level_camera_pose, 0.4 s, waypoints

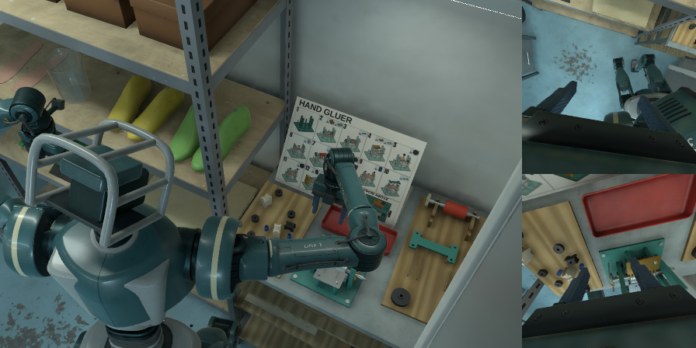R 168 1295 866, -9 98 -19, 89 -1 -46, 73. L -515 989 810, 0 100 0, 88 0 -47, 110. Base. Camera 1421, -2 79 62, 100 2 0
R542824467491598481589499454073 L371747452500600500588500453110 B500500500

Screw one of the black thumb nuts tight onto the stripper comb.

R528829477496600492589500454061 L371747453
